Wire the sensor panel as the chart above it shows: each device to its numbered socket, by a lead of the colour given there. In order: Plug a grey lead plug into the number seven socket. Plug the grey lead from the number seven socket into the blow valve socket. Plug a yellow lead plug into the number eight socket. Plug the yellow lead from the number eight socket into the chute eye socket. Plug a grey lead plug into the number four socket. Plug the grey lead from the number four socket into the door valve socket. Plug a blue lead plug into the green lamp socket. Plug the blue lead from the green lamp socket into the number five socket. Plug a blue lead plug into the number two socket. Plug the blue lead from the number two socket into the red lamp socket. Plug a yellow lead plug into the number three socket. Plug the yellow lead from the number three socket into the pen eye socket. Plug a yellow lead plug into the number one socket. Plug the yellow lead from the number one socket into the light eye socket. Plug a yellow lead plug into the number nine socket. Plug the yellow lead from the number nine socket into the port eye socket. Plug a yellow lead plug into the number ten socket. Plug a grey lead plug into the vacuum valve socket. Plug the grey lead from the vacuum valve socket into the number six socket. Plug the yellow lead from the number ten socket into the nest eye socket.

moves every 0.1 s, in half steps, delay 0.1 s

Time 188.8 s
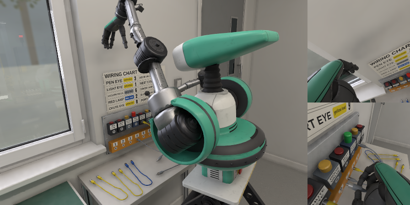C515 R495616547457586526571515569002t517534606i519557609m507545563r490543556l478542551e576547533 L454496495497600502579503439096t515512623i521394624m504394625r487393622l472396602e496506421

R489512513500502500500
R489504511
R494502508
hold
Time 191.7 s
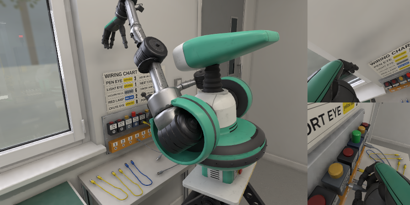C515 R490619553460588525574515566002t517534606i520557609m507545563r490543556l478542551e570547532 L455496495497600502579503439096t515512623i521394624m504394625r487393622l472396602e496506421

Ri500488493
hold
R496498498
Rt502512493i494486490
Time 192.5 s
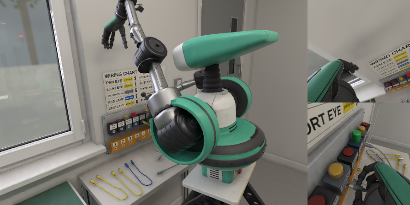C515 R490619554460588525574515566001t516535606i521557610m507545563r490543556l478542551e570547532 L454496495497600502579503439096t515512623i521394624m504394625r487393622l472396602e496506421

Rt504507497i501490494
Rt504509496
Rm500500501
Rt503508496
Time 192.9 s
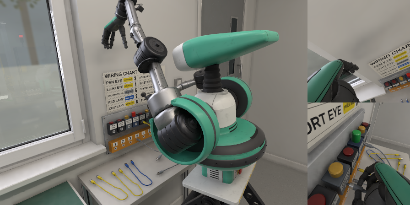C515 R490619553460588525574515566002t517534606i519557609m507545562r490543555l478542551e570547532 L454496495497600502579503439096t515512623i521394624m504394625r487393622l472396602e496506421

hold
hold
hold
hold
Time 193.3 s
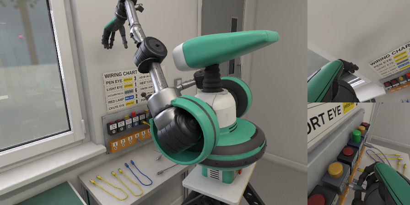C515 R490619553460588525574515566002t518534606i519557609m507545563r490543555l478542551e570547532 L454496495497600502579503439096t515512623i521394624m504394625r487393622l472396602e496506421

Rt502507497i500491495
Rt502506498i500493496
hold
hold
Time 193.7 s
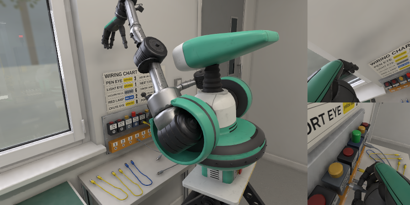C515 R490619553460588525574515566002t518534606i518557609m507545563r490543555l478542551e570547532 L454496495497600502579503439096t515512623i521394624m504394625r487393622l472396602e496506421

Rt502504498i501495497r500500501
Rm500499501l500499501
Rm500499502r500499502l500499502
Rt501503499i501496497r500499502
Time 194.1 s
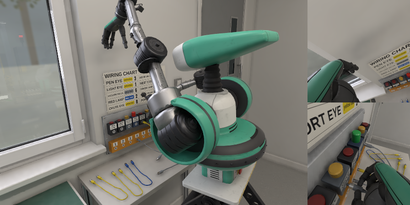C515 R490619553460588525574515566002t518534606i518557609m507545563r490543556l478542551e570547532 L454496495497600502579503439096t515512623i521394624m504394625r487393622l472396602e496506421

Rm500500502l501499502
Rm500500502r500500501
Rr500500501
Rl500500501
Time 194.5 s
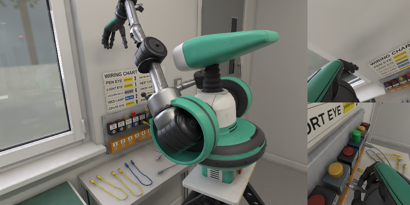C515 R490619553460588525574515566002t518533607i519557608m507544566r490542558l479540553e570547532 L454496495497600502579503439096t515512623i521394624m504394625r487393622l472396602e496506421

Rm500500501r500500501
hold
Rt500505498i501495498
R498498502i501494497m500500499r500500498l500501499
Rm500500497l500501498
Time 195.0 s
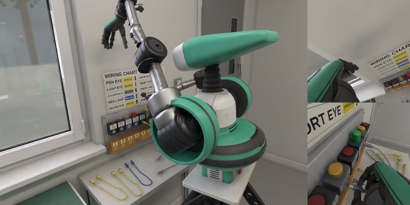C515 R490619553460588525574515566002t518533607i519557608m507544567r490542560l478540554e570547532 L454496495497600502579503439096t515512623i521394624m504394625r487393622l472396602e496506421

R498498502t501505497r500501497
R498498502m500501498
R498498504t501506497m500501499l500500499
Rt501507497i501493496
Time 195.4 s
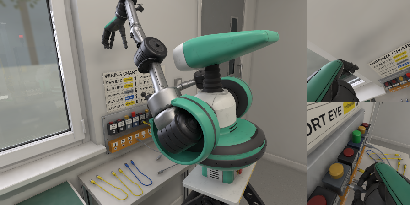C515 R490619554460588525574515566002t517534607i518557609m507544564r490543557l478541552e570547532 L454496495497600502579503439096t515512623i521394624m504394625r487393622l472396602e496506421

R496500504t501508496i502492495m500500499
Rt502509496i502491495
Rt502510495i502490494
R496498504t502511495i502489494
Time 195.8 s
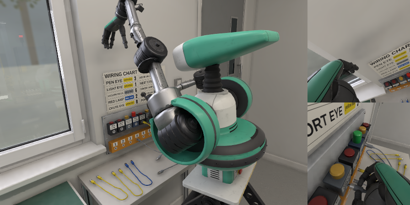C515 R490619554460588525574515566002t517534606i519557609m507545563r490543557l478541551e569547532 L455496495497600502579503439096t515512623i521394624m504394625r487393622l472396602e496506421

R494500504r500500499
hold
Ri501488493
R498500500
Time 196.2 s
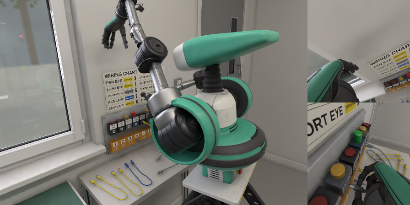C515 R490619554460588525574515566002t517534607i521557609m507545563r490543556l478541551e569547532 L455496495497600502579503439096t515512623i521394624m504394625r487393622l472396602e496506421

R498498500
hold
hold
hold
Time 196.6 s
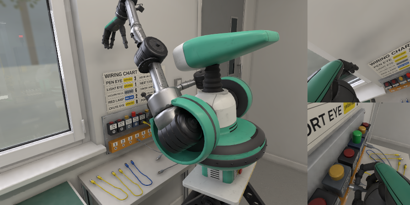C515 R490620555460588525574515565002t517534607i526557610m507545563r490543556l478541551e569547532 L455496496497600502579503439096t515512623i521394624m504394625r487393622l472396602e496506421

Rt503511494i495487491
hold
hold
hold
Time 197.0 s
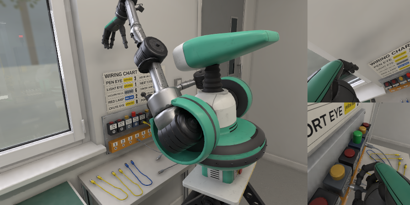C515 R490619555460588525574515566002t517534607i522557610m507545563r490543556l478541551e569547532 L455496495497600502579503439096t515512623i521394624m504394625r487393622l472396602e496506421

Rt504511494i500488492
hold
Rt503510495
Rt502511494i497487491
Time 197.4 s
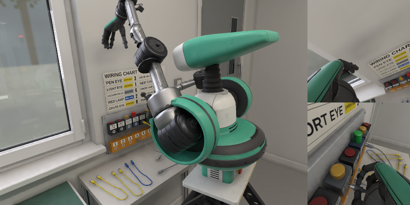C515 R490620554460588525574515566002t519534607i524557610m507545563r490543556l478541551e569547532 L455496495497600502579503439096t515512623i521394624m504394625r487393622l472396602e496506421

Rt502511494i497487491
hold
Rt503511494
Rt503510495i501490494
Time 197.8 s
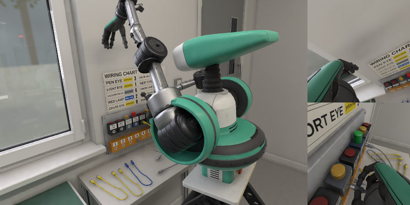C515 R489619554460588525574515566002t518534607i519557609m507545563r490543556l478541551e569547532 L454496495497600502579503439096t515512623i521394624m504394625r487393622l472396602e496506421

Rt502507497i501494497l501501499
Rt501506497
hold
hold
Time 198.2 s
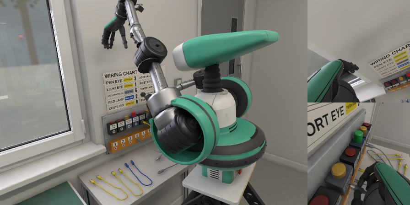C515 R489619554460588525573515566002t519533607i518557609m507545563r490543556l478542551e569547532 L454496495497600502579503439096t515512623i521394624m504394625r487393622l472396602e496506421

Rl500500501
hold
hold
hold
Rt501505497i501495497m500500501r500500501
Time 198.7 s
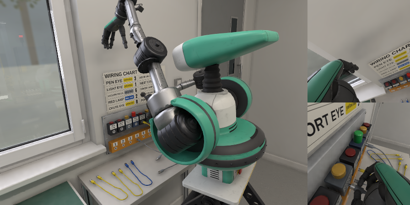C515 R489619554460588525574515566002t518533607i518557609m507545563r490543556l478542551e569547532 L454496495497600502579503439096t515512623i521394624m504394625r487393622l472396602e496506421

Rt501504498i501496498m500500502l501499501
Rm500499502r500499502
Rt500503498m500499502r500499502l501499502
Rm500499502r500499502
R500498500m500500502l500499502
Rm500500502r500500502
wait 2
Rt500505498i501495497r499500500
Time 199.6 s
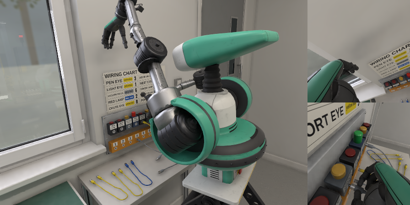C515 R489619554460588525574515566002t518533607i519557609m507544567r490542560l478540554e569547532 L454496495497600502579503439096t515512623i521394624m504394625r487393622l472396602e496506421

Rm500500499r499500498l500501499
R498500502t500505497m500501498r500501498l500501498
Rr500501498
R498498504t501506497i501494496m500501498r500501498
R496498504t501507497i501493496m500500498l500501499
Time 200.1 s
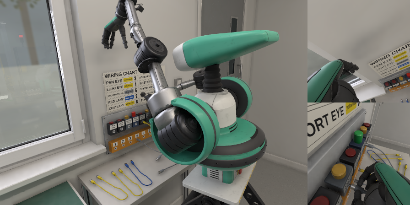C515 R489619555460588525574515566002t518534607i519557609m507545565r490542558l478541553e569547532 L455496495497600502579503439096t515512623i521394624m504394625r487393622l472396602e496506421

R496500506t501508496i501492495m500500498
R496500506i502491495r500500499l500500499
R496500506t502509495i502490494m500500499
R496498508t502510495i502489494
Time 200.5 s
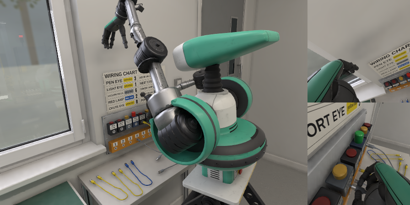C515 R489619555460588525574515566002t516534606i519557609m507545563r490543557l478542551e568547532 L455496495497600502579503439096t515512623i521394624m504394625r487393622l472396602e496506421

R494498508
R494498508t503510495r500501499
R494498508
R494498508
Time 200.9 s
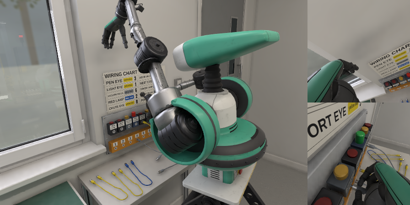C515 R488619555460588525574515566002t516534606i518557609m507545563r490543556l478541551e568548532 L455496495497600502579503439096t515512623i521394624m504394625r487393622l472396602e496506421

R494498508
hold
hold
hold
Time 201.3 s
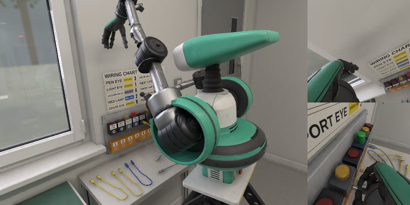C515 R488619556460588525574515566002t516534606i518557609m507545563r490543556l478541551e568548532 L455496495497600502579503439096t515512623i521394624m504394625r487393622l472396602e496506421

hold
hold
hold
hold
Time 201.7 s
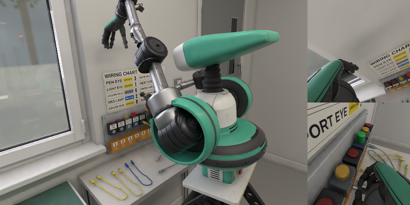C515 R488619556460588525574515566002t516534606i518557609m507545563r490543556l478541551e568548532 L455496495497600502579503439096t515512623i521394624m504394625r487393622l472396602e496506421

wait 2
Rt503511495
Rt504516491i504484489l501500500
R494498508t504520488i504481486
hold
R492498508i505480486
R491498510
hold
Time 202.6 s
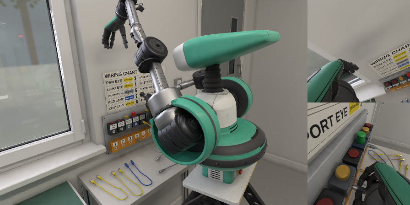C515 R488619556460588525574515566001t516534606i519557609m507545563r490543556l478541551e567548532 L455495495497600502579503439096t515512623i521394624m504394625r487393622l472396602e496506421

R491498510
R491498512
R491500512
R491500512
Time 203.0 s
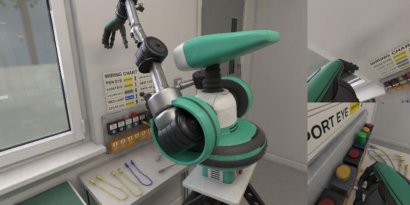C515 R488619556460588525574515566001t515535606i518557609m507545563r490543556l478541551e567548532 L455495495497600502579503439096t515512623i521394624m504394625r487393622l472396602e496506421

R491500510
hold
hold
hold
